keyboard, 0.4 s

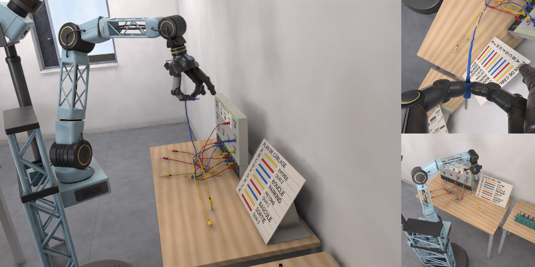R -61 345 1254, 17 98 -3, 71 -10 69, 5, tips 0 -16 158, 30 95 176, 0 13 161, -30 95 176. Base. Camera 888, -3 37 93, 100 7 0

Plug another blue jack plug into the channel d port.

> d4 r79 w2 q15 x5
